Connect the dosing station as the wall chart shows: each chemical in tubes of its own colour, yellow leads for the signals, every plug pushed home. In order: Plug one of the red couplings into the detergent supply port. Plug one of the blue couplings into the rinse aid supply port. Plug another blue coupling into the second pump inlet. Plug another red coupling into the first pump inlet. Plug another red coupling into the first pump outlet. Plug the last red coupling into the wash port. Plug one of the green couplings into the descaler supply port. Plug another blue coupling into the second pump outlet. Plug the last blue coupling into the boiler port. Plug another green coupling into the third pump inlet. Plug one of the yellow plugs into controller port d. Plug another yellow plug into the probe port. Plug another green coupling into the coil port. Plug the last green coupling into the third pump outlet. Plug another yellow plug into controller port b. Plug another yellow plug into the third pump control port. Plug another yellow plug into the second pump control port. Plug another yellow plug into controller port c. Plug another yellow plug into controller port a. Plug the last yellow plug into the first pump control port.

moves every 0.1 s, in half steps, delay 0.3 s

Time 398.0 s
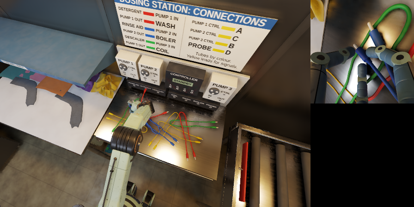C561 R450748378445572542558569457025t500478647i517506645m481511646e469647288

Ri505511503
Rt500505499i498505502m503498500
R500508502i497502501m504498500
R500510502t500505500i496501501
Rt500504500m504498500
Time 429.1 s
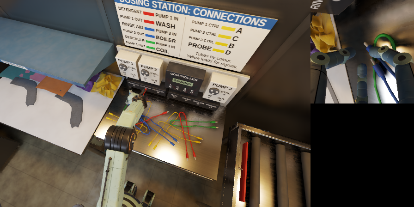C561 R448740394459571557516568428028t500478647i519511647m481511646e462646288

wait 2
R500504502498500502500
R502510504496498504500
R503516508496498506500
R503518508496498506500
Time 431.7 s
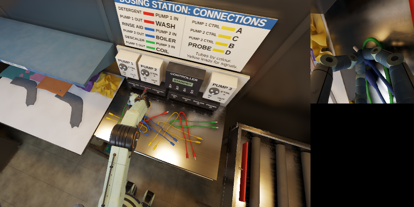C561 R449748396454571553516565426003t500495642i511502644m489502645e465654292

Rt500504498i483495491m517495491
Rt500503499i485496492m516496492
R500498500i486496493m515496493
R500492500t500502499i487497493m514497493
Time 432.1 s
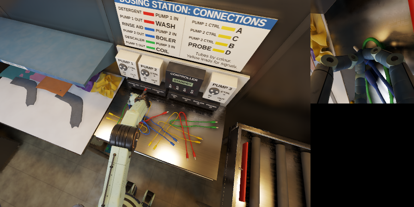C561 R449748396454571553516565426002t500495642i511502645m489502645e465654292

R500484502t500501500i488498495m512498495
R500478502t500499501i491499496m509499496
R500474500t500498501i492500497m508500497
R500474500t500497502i494501498m506501498
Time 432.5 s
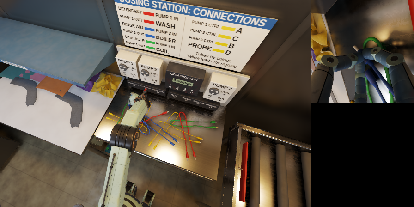C561 R449747396454571553516565426002t500495642i511502645m489501645e465653292

R500476500t500493503i500504501m499505501
R500480502t500494503i500505501m499505501
R500486502i500504501m499505501
Ri500501501m500502501
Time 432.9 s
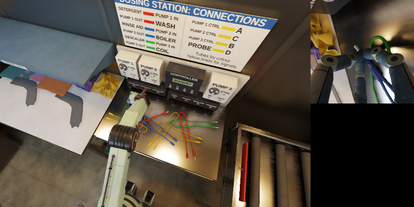C561 R449742396454571553516565426004t500493644i511503645m489502646e464650290

hold
Ri500499500m500499500
hold
R500504498498500500500t500493500i506503499m494503499
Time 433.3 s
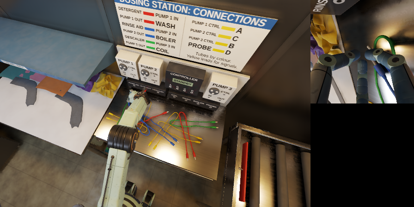C561 R449739396454571553516565426010t500487646i511507647m488507647e464649290

R499510494i506503500m494503500
R499518492t500494500m495503500
R501522492498500500500
R500524496
R498522498
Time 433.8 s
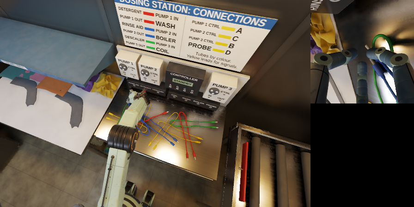C561 R449740395454572552516565425020t500481646i515509646m484509647e464649290

R498518498
R500514498
R500510500
hold
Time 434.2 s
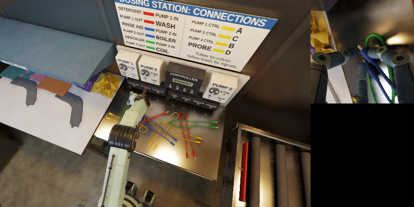C561 R449745394454572552516564425023t500480647i517510647m483510647e464651291

hold
Ri501501500
Rt500497500i504503500m497502500
R496500500503498494500t500492500i510506500m493504500
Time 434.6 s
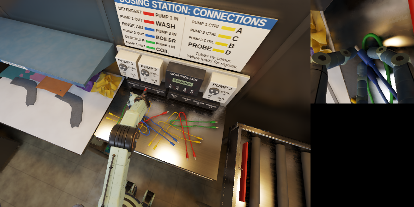C561 R449747394454572552516564425023t500480647i516509647m483510646e465652291

R490500497507498487500i511507500m493504500
R486502495510498483500i511507500m493504500
R486502495510498481500i508506501m495504501
R490502497m496505501
R496504500502500496500m496506501
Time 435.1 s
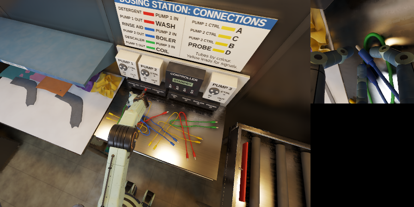C561 R448747394457573553520565427034t500474647i522512646m479511646e463650291

Ri501501501m496507502
Ri500500501
Ri499499501m497508503
Ri498499500
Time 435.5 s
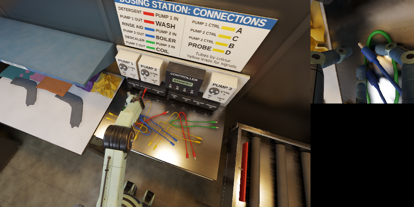C561 R446747393463574556526566430042t500472647i529517646m476511645e461647289

Ri497498500m498508502
Ri497498499m497508502
Ri497498500m496508502
Ri498499500
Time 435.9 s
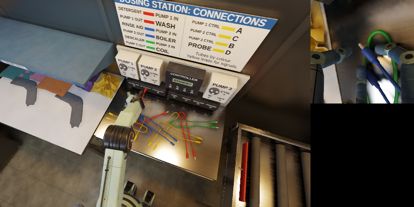C561 R446746393463574556526566430042t500472647i528516647m476512646e461647289

hold
Rm498505501
hold
R500502500t500505500i495497500m504499500
